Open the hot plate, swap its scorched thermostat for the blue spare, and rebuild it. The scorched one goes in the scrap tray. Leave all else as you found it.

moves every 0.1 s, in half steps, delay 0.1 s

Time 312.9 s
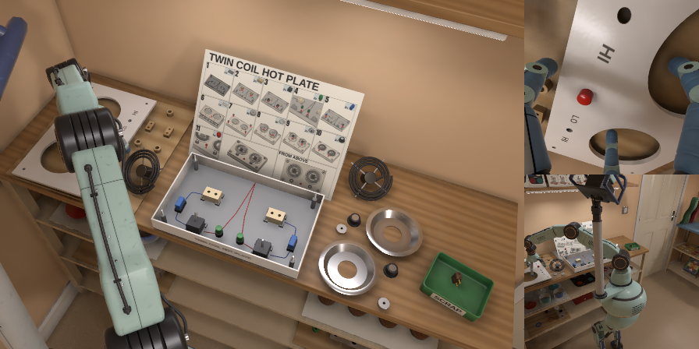C553 R400750463509599507407506537135t500425646i566538646m435538646e430656386

R500500500i495497501
Ri495497501
R500500500
R501498502
hold
R500498500i501501500
Ri503501499
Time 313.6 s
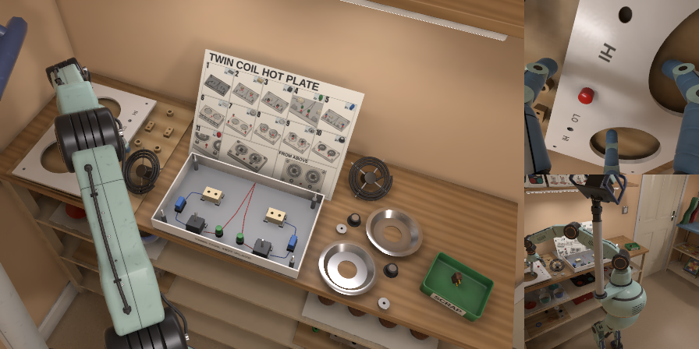C553 R400749463509599507408506537131t500425646i561536647m435538646e430656385

hold
hold
R500480500i501501500
R500458500
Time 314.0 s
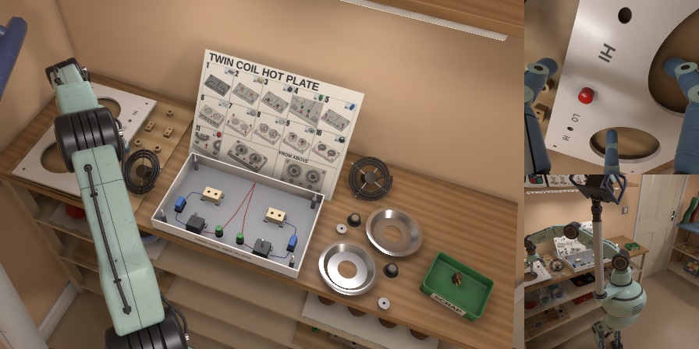C553 R400749463510599507408506537133t500425646i564537646m435538646e430656385

R502450499
R500456500
R500474500
hold
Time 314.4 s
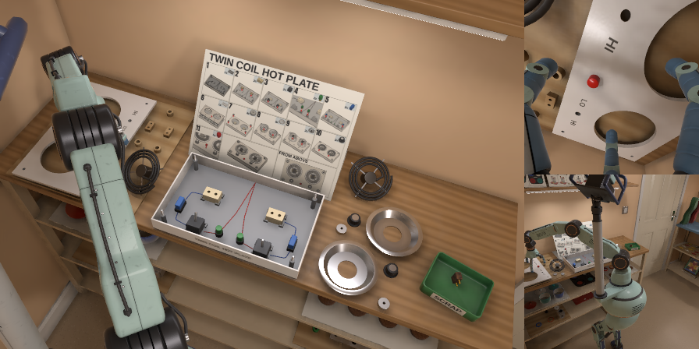C553 R400740463510599507407506537134t500425646i565537646m435538646e431652384

hold
R500500500
R503498498t500507500i494497500m506497500
R517494485t500513500i489494500m511494500
R533488471498498501500i489494500m511494500
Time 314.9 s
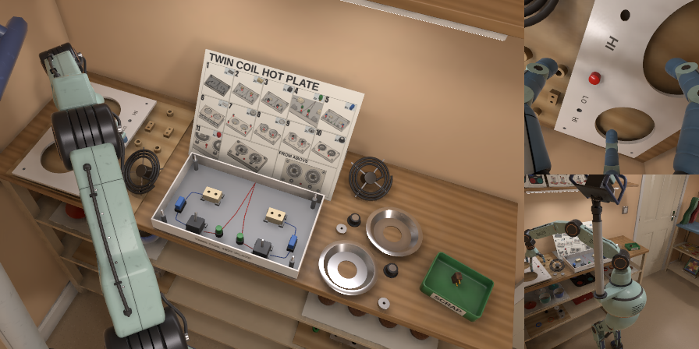C553 R400738462510599507407506537131t500426646i564537647m437537646e431651383

R557478449498496501500t500508500i490494500m510494500
R577472432498494501500t500504500i489494500m511493500
R588470424496490501500t500504500i489494500m511493500
R590472420491484501500t500505500i490494500m511494500
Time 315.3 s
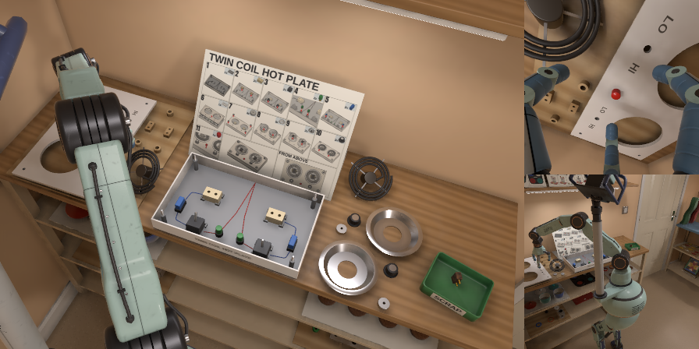C553 R412734452509599507406506535103t500439646i550529646m450529646e439636375

R592478419488474504500t500508500i490494500m511494500
R593484418485466503500t500509500i490494500m510494500
R595488419484462505500t500509500i490494500m510494500
R595490419483458507500t500508500i490494500m510494500
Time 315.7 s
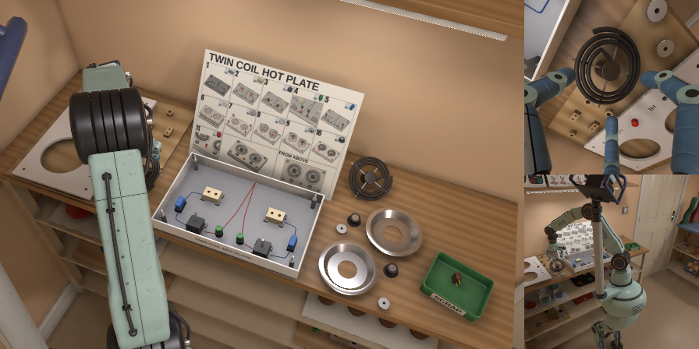C553 R432729434505600501402505517078t500447646i538522647m463522646e452622363

R595494419483454510500t500512500i490494500m510494500
R595500419481450511500t500512500i490494500m510494500
R593506423482448513500t500512500i490494500m510494500
R588508427483448515500t500512500i496497500m504497500
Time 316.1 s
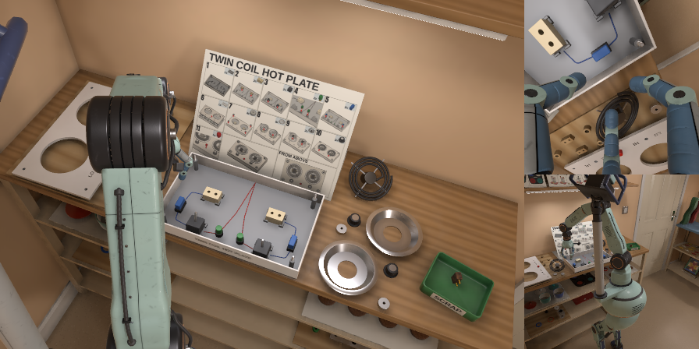C553 R453728416499600490402497482052t500460646i527516647m474515647e462614352

R568508441485458513500t500512500i496497500m504498500
R546506462490470510500i499500500m501500500
R523504481494484505500t500508497i485492494m515492494
Rt500504500i498499500m501499500
